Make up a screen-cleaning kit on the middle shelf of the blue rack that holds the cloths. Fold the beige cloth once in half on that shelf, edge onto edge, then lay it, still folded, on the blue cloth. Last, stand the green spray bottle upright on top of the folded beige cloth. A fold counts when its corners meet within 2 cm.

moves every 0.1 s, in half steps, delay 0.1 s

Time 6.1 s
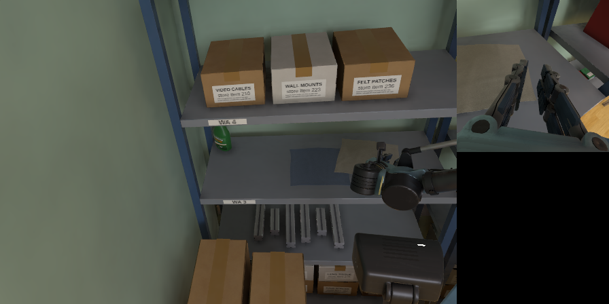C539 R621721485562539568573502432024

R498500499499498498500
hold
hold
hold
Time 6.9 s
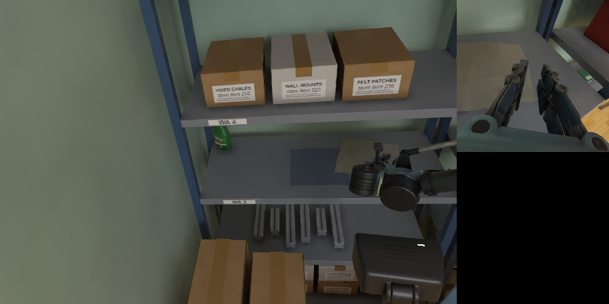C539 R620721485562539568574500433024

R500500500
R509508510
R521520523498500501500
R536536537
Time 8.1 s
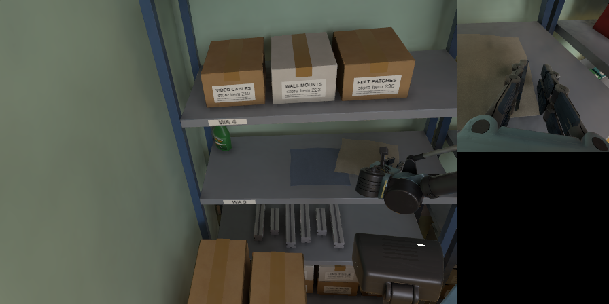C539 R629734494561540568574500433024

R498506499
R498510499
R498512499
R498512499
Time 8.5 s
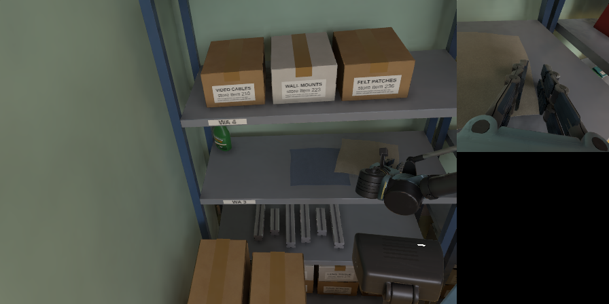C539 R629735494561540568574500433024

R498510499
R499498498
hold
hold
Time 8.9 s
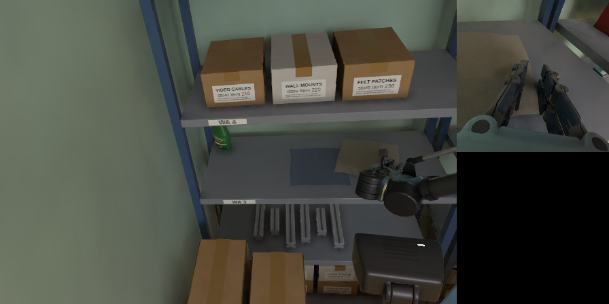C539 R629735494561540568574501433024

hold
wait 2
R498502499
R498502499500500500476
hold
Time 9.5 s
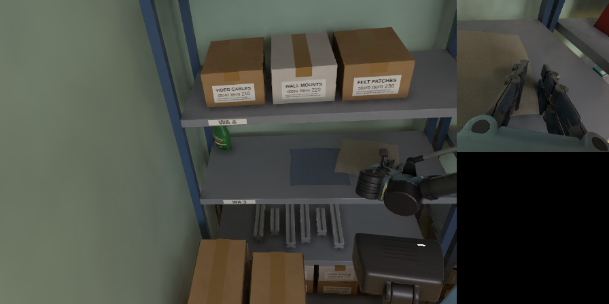C539 R629736494561540568574500433024

hold
hold
R500500500
R516490497
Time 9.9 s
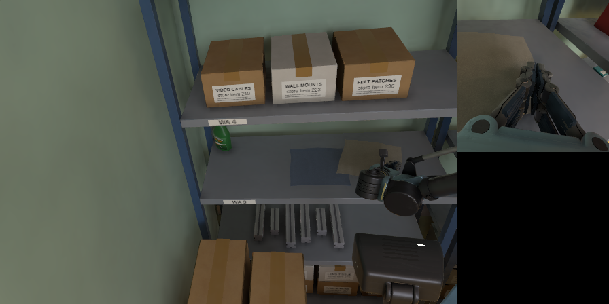C539 R629736494561540568574500433002

R532478497498500499500
R546466495493496492500
R543460496489492484500
R527458498485488477500
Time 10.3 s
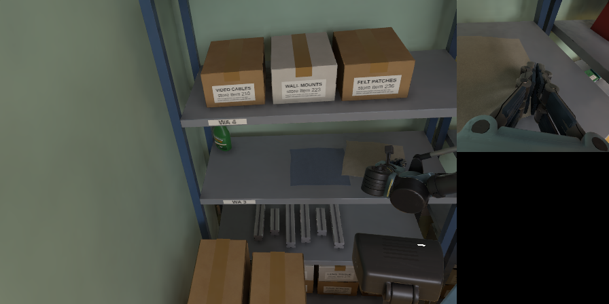C539 R635732494561541567575498434002

R505462503484488474500
R487462506483486470500
R481462506482486468500
R475460507482486468500
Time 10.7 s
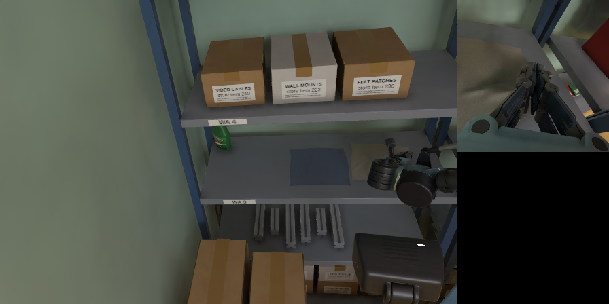C539 R637724494562539568578478442002

R468460512482486468500
R455458517482486468500
R444462521483486470500
R436472523481486470500
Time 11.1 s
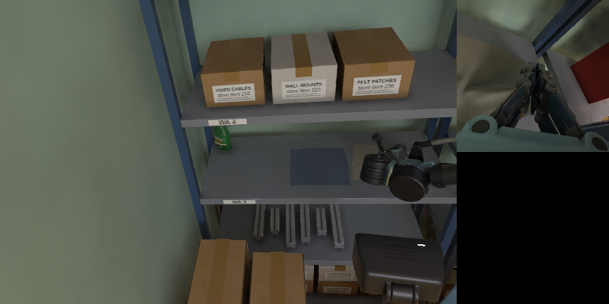C539 R631716497563534570576454454002

R433482526481484472500
R427496528482482474500
R423510527483478478500
R422524525487476483500
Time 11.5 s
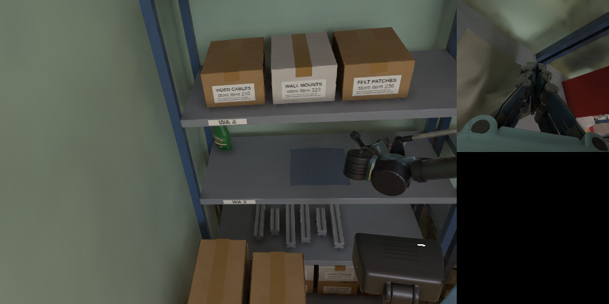C539 R618713502562531572569435469002

R428534524491478490500
R439536520496482495500
R455530516498488499500
R475518505
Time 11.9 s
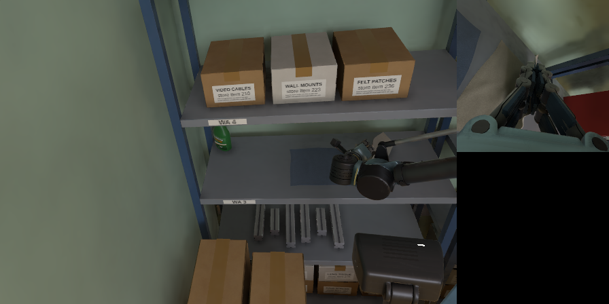C539 R604719507555531578566427483002

R490506501
hold
hold
hold
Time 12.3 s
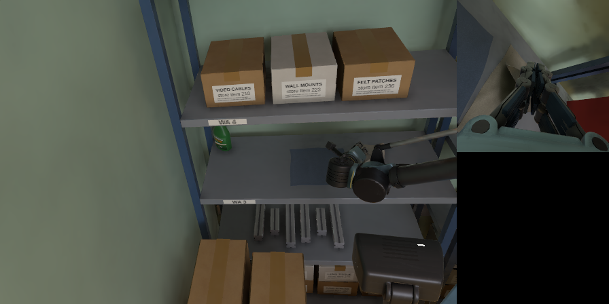C539 R601721508552532579567427485002

hold
hold
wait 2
R486510489500496500500
R473520481
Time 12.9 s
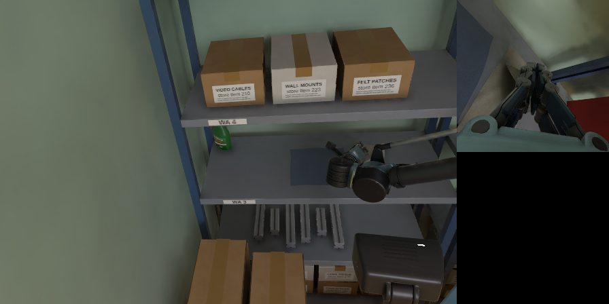C539 R601721508552532579567427485002

R460530472499494502500
R456532471497494503500
R460530470497494503500
R465526475498494501500
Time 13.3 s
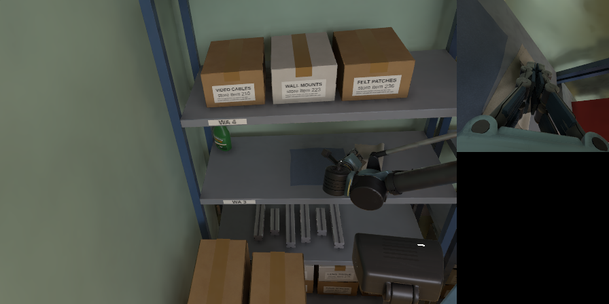C539 R595726503549533581568428488002

R479516485498496501500
hold
hold
hold
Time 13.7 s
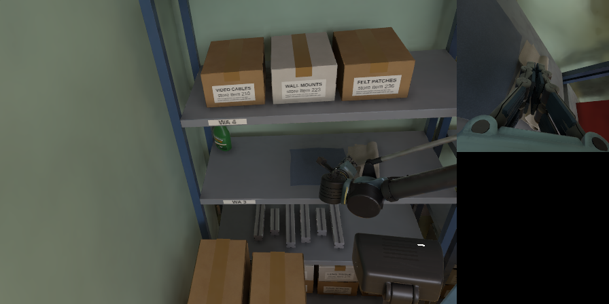C539 R590730500547534582569428490002

R507500510500508500500
R513502523500516500500
R515506529498520501500
R511512522498518501500
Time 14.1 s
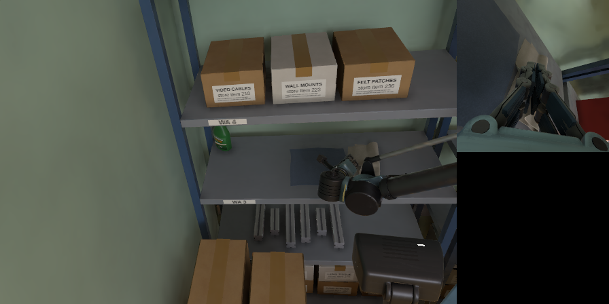C539 R592730502551534579569428487002

R503520510498512501500
R495522497498504501500
R492514494498500501500
R496504495
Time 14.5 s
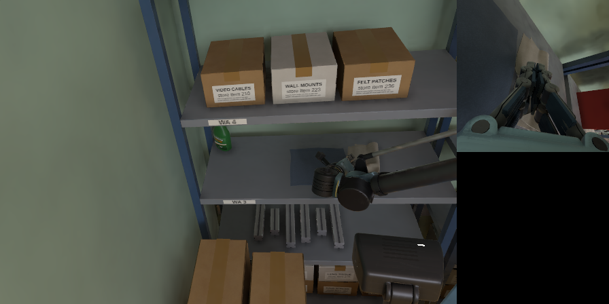C539 R593734505557535574568428482002

hold
hold
hold
R494500493500496500500
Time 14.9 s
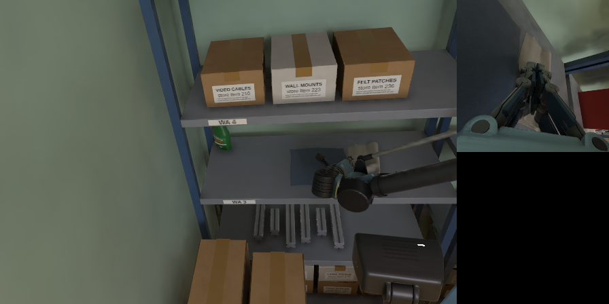C539 R593734505557536574568429483002

R492500488500492500500
R491500484500490500500
R491500484500490500500
R489502484500490500500
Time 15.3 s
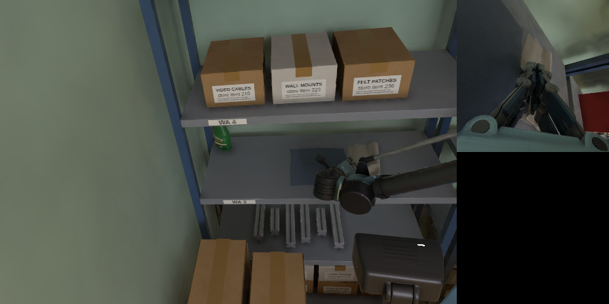C539 R592734503554536576569429486002

R489502484500490500528
hold
hold
hold
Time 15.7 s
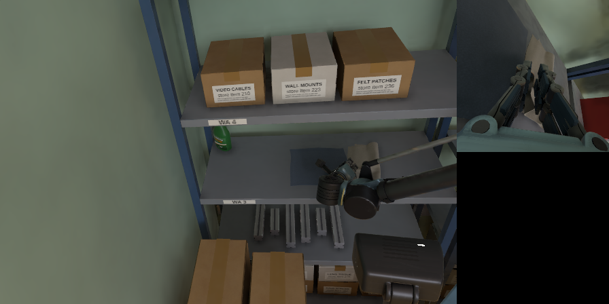C539 R590735500549536580569429489023

hold
hold
R499496498
R499486496503500503500
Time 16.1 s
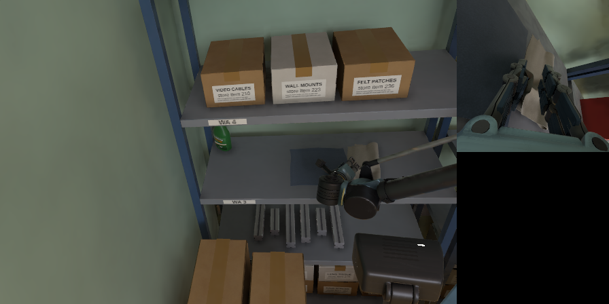C539 R590735500549536579569429490028

R500470494507500508494
R506454492511498516500
R519444492513496523500
R540450494514494527500
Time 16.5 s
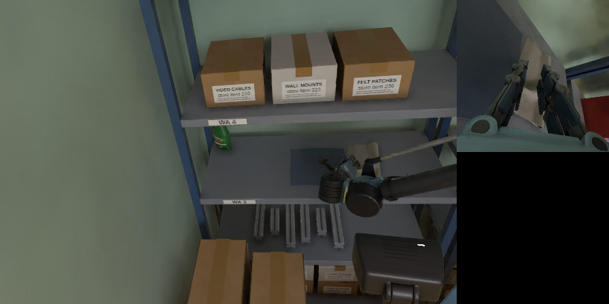C539 R590730499547536581573433487024

R560464499511490530500
R570474502510488528500
R567478501508490527500
R552482501506492521500
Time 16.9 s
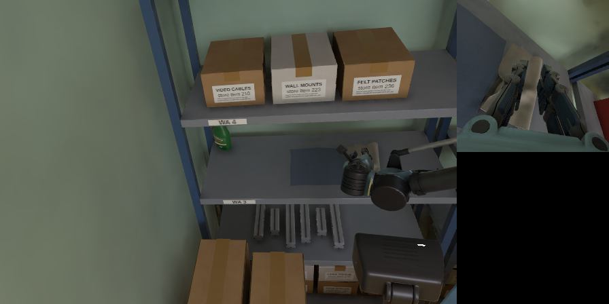C539 R601721499535537586586450487024

R537488499505494515500
R519494501
hold
hold
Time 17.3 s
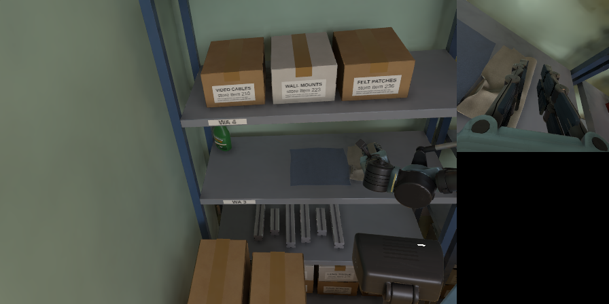C539 R610719500527538589591461489024

hold
R494504514502500506500
R489510533504500513500
R482518558507498523500
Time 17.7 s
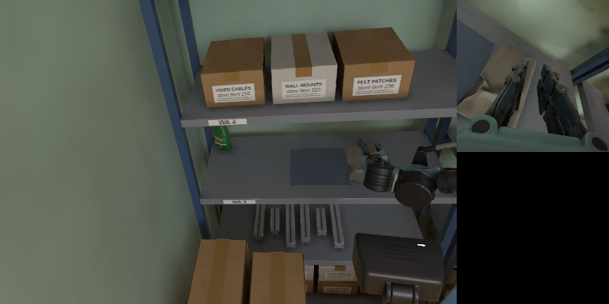C539 R609719501526538589592462489024

R476522574509498529500
R472524588508498533500
R470526590508498535500
R474532587508498535500
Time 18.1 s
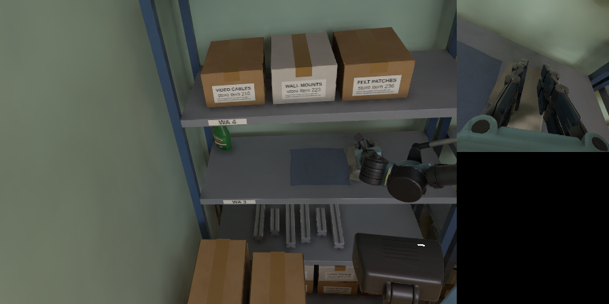C539 R605723515519537591597480488024

R478536582507498529500
R489538562503500518500
R495536539500500508500
R498522515
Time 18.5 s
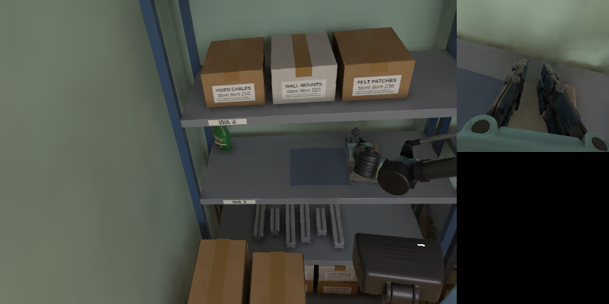C539 R602731531511536592599499488024

R499508504
R499500498
hold
hold
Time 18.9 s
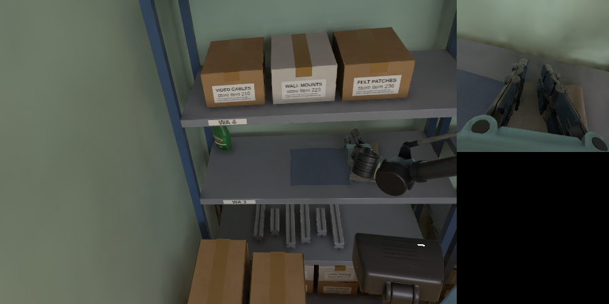C539 R602734534511537592599500488024

R499502498
R498506499
R498510499
R498512499
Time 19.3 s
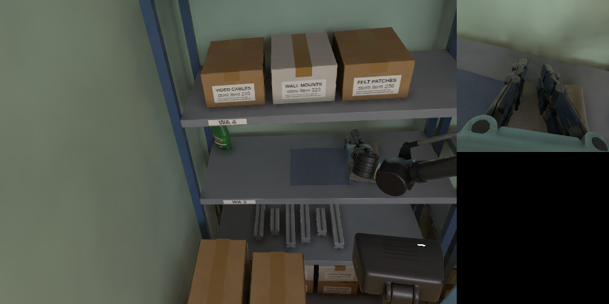C539 R602734534511537592599500488024

R499512498
R498512499
R498498499
hold
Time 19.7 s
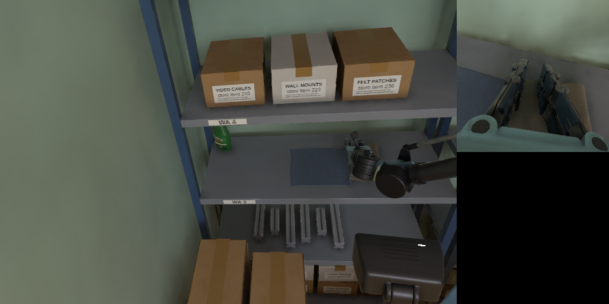C539 R602736533511536593599500489024

hold
hold
hold
hold
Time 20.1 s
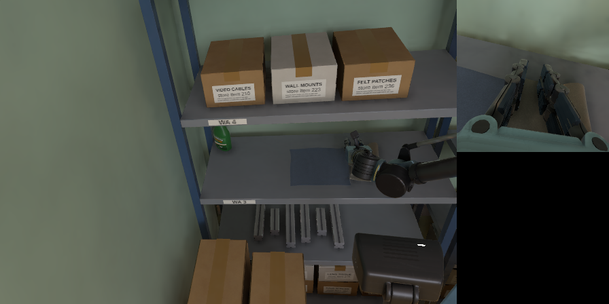C539 R602735533511536593599500488024

R498502501
R498502501498500501476
R498502499
hold
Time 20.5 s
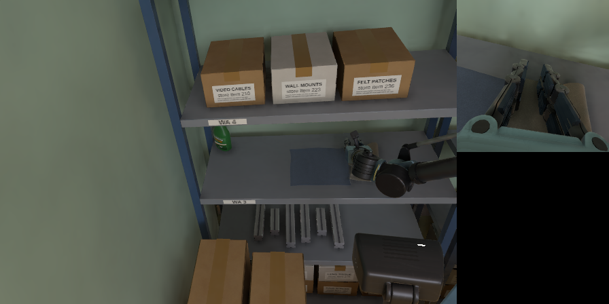C539 R602736534511537592599500488020

hold
R498500501499500498500
R500494500500498494500
R501486502500494487500
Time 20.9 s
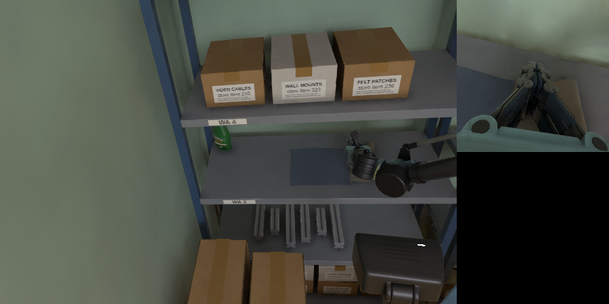C539 R602736533511537592599500488000

R501476502501492481500
R501472504500490473500
R501472504499488469500
R504476505499488467500
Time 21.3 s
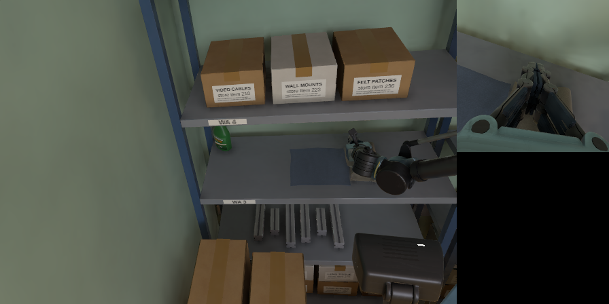C539 R602732534511536593599488493000

R504488507498492465500
R505500509496494464500
R503508510496494466500
R504508507497494468500
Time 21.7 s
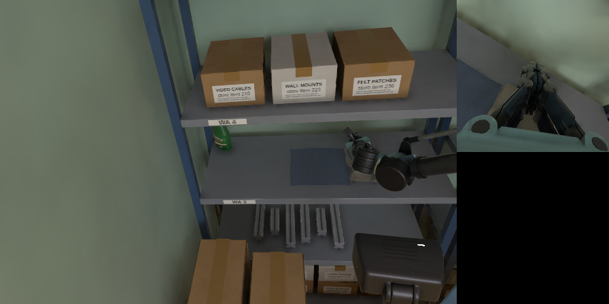C539 R603729536513535593593464500000

R502508506496496472500
R501508504496496478500
R498510501495496485500
R497512497497496488500
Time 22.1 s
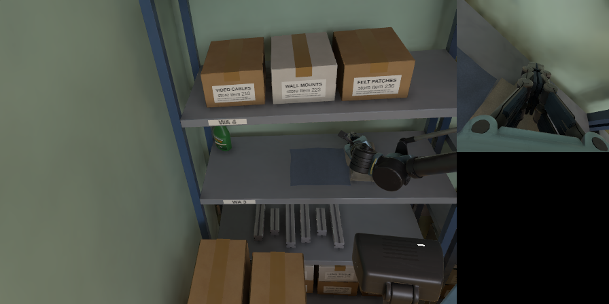C539 R604731537517535592585447505000

R494512495497496488500
R495512497497496490500
R497508497
hold
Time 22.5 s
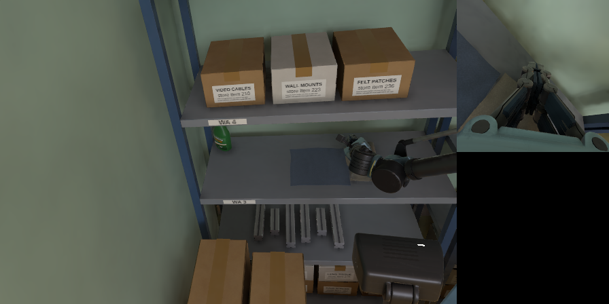C539 R604734537517536592580441508000

hold
hold
R498496499499502504523
R495494497501506512500
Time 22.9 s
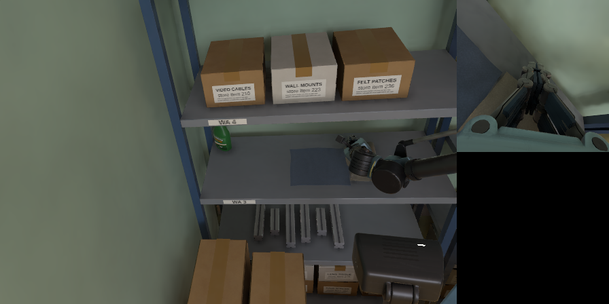C539 R604734537517536592580440509000

R494490493504508522500
R491488492507510529500
R491486492506512534500
R489486493506514536500
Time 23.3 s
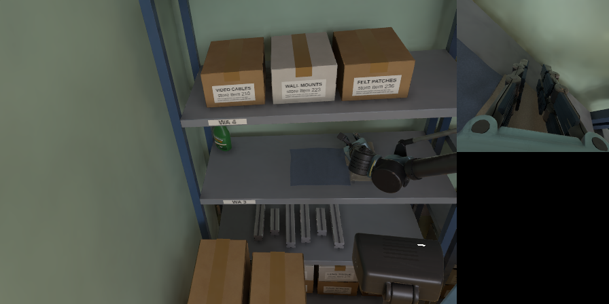C539 R603733536516536592587451504023

R491488492506514536500
R491492492506512534500
R488504493504512534500
R486514494503512532500
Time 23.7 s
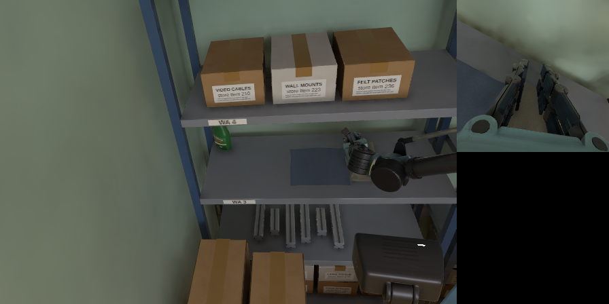C539 R601731535516537592596474493023

R486516496504512526500
R491512497501508518500
R493506498501504510500
hold
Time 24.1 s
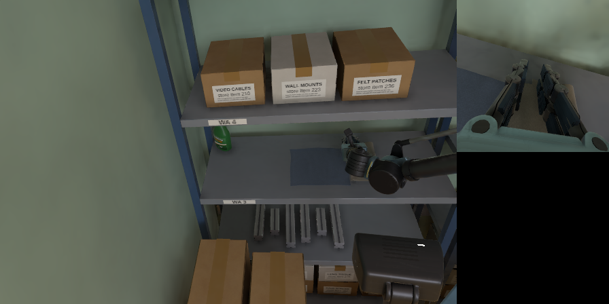C539 R599733534516538591599493486023

hold
hold
R499502498
R499506498
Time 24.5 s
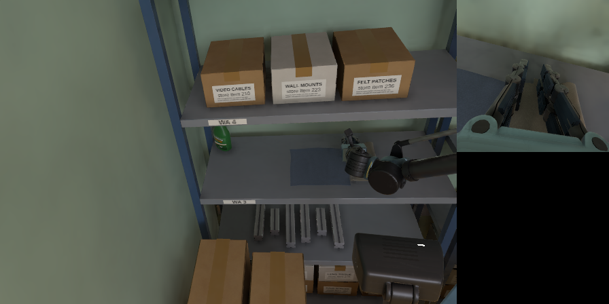C539 R599734534516538591599495485023

R498510499
R498512499
R498512499
R498512499
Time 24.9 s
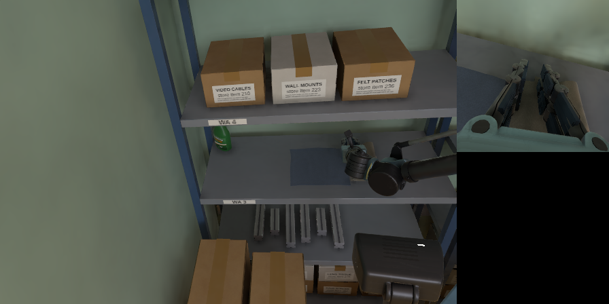C539 R599736534516537591599495485023

R498498499
hold
hold
hold
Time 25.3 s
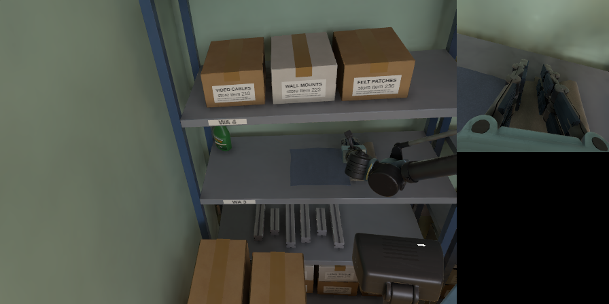C539 R599735534516537592599495485023

hold
hold
R500502500
R500504500500500500490
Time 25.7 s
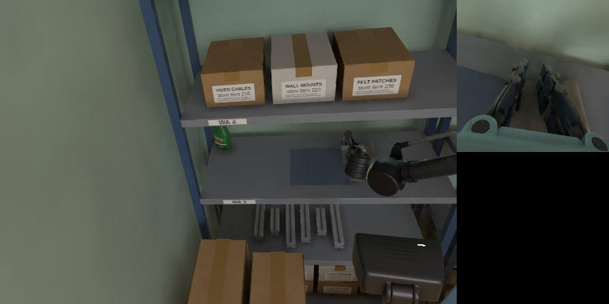C539 R599735534516538591599495485023

R498502499500500500490
R498502499500500500490
R498502499499500498494
R500502500498500499494
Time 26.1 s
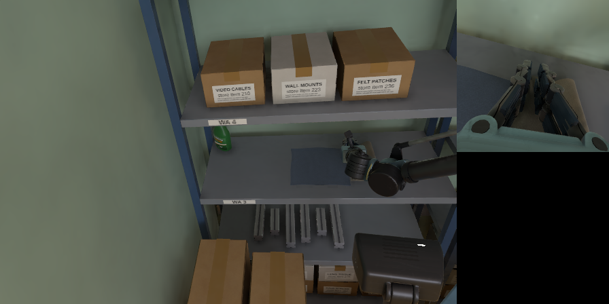C539 R599736534516537591599495485013

R498502499498500501495
hold
R498502499500500500500
hold
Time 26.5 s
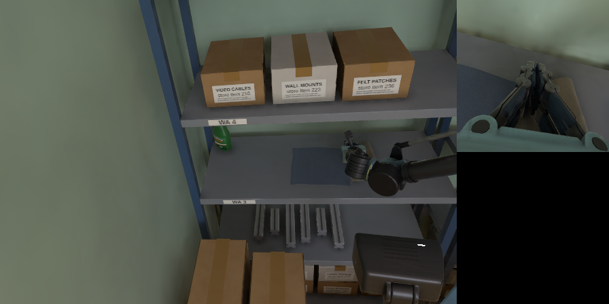C539 R599736534516538591599495485001

hold
hold
hold
R500494500500496494500
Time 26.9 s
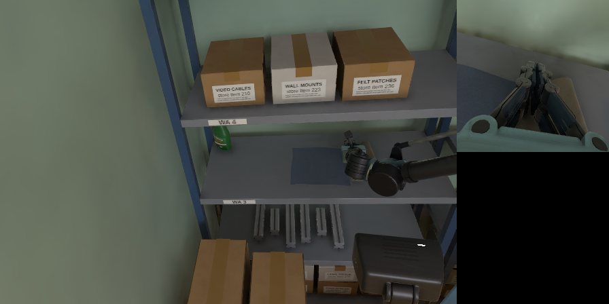C539 R599736534516538591599495485001

R500486500500492487500
R500476500501488481500
R500470500501484475500
R505472503499484469500
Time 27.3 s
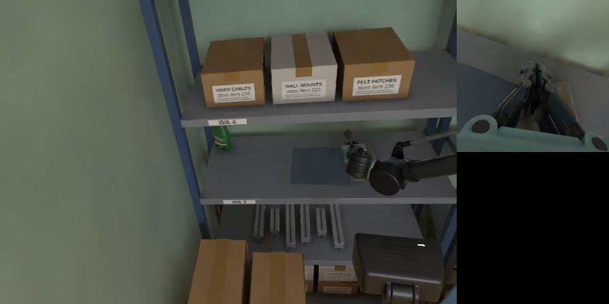C539 R599734534514537592599487490001

R507482504499484467500
R511494507498486465500
R511502507498490465500
R511506507497492468500
